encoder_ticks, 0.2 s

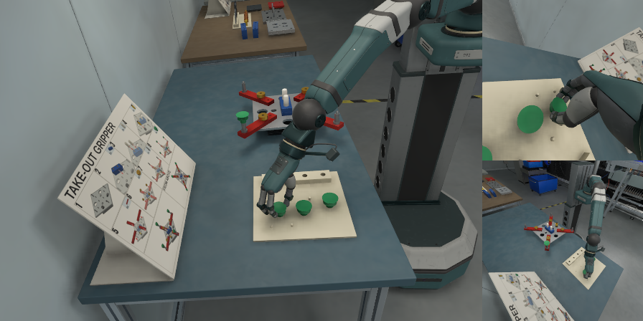R joints 49 78 45 20 0, 574 -575 35, 0 0 -100, 65 -76 0, 29, tips 15 25 124, 23 68 125, 7 69 125. Torso joints 708. Base. Camera 1185 -547 642, -79 -14 -59, -9 99 -11
2610,2937,2559,2276,2049,29,15,25,124,23,68,125,7,69,125,708,0,0,2048

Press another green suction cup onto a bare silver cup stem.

2609,2933,2564,2275,2049,13,16,37,121,23,62,124,6,64,124,708,0,0,2048
